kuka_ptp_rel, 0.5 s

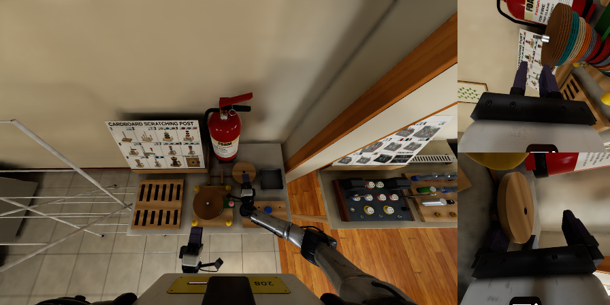R joints 8 17 -72 67 -81 -58 34, 385 -93 32, 97 5 -23, 23 1 97, 94. L joints -42 30 -50 118 -119 -57 23, 146 124 251, 100 -9 0, 0 -1 -100, 24. Torso joints 539. Base. Head 0 69. Camera 216 0 914, 36 0 -93, 0 -100 0

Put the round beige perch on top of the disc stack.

R: PTP_REL {A1 0.47, A2 -0.31, A3 0.15, A4 -0.64, A5 0.10, A6 0.42, A7 0.16}
